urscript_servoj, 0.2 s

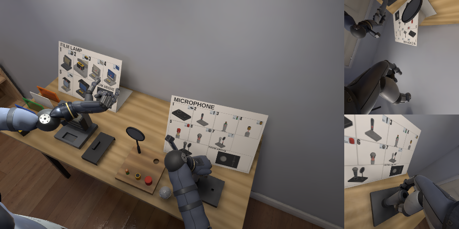R joints 23 21 -39 104 -7 -103 77, 516 -190 944, 1 -1 -100, 72 -69 1, 30, tips 16 22 125, 24 67 125, 6 68 125, -10 43 56, -22 41 51. L joints 63 72 -87 127 -50 -27 4, 559 200 1221, 95 0 31, -12 92 36, 39, tips 16 -10 124, 15 -84 125, 6 -43 74, -10 -40 66, -22 -40 59. Torso joints 842. Camera 136 -241 1776, 57 25 -78, 41 -91 1
servoj([0.4000, 0.3605, -0.6868, 1.8213, -0.1221, -1.7945, 1.3506]) # right
rq_move(175) # right
set_thumb([0.016, 0.022, 0.125]) # right
set_index([0.024, 0.067, 0.125]) # right
set_middle([0.006, 0.068, 0.125]) # right
set_ring([-0.010, 0.043, 0.056]) # right
set_little([-0.022, 0.041, 0.051]) # right
servoj([1.1014, 1.2589, -1.5187, 2.2211, -0.8799, -0.4777, 0.0666]) # left
rq_move(152) # left
set_thumb([0.016, -0.010, 0.124]) # left
set_index([0.015, -0.084, 0.125]) # left
set_middle([0.006, -0.043, 0.074]) # left
set_ring([-0.010, -0.040, 0.066]) # left
set_little([-0.022, -0.040, 0.059]) # left
set_torso([0.842])

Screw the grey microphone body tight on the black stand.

servoj([0.3927, 0.4519, -0.7102, 1.8750, -0.0160, -1.6660, 1.2255]) # right
rq_move(160) # right
set_thumb([0.015, 0.019, 0.125]) # right
set_index([0.024, 0.071, 0.125]) # right
set_middle([0.006, 0.072, 0.125]) # right
set_little([-0.021, 0.041, 0.051]) # right
servoj([1.0988, 1.2575, -1.5190, 2.2206, -0.8832, -0.4794, 0.0674]) # left
set_little([-0.022, -0.040, 0.060]) # left
set_torso([0.843])
